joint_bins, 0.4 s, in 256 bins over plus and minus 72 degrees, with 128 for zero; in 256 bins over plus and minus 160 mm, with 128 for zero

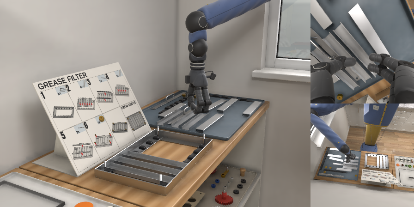R joints 90 46 -111 109 -70 -7 9, 689 -272 53, 0 0 -100, -79 61 0, 30, tips 0 -27 159, 15 26 160, -15 25 160. Torso joints 847. Base. Camera 56 973 488, 54 -80 -28, -83 -56 -1

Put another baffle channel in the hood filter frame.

125 128 133 128 125 127 186 51 128 128 128 128 128 128 128 128 128 126 128 128 128
